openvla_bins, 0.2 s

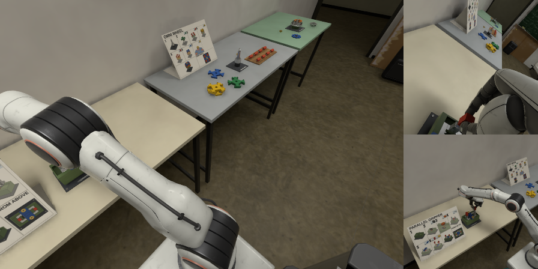R -525 25 779, -1 66 75, 69 -54 48, 1, tips 21 52 176, 23 83 178, 9 64 89, -15 61 80, -31 59 72. Base. Camera 756, 0 -67 -74

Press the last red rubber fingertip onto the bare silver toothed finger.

128 129 129 128 128 128 0 128 128 128 128 128 128 128 128 128 128 128 128 128 128 128 128 128 128
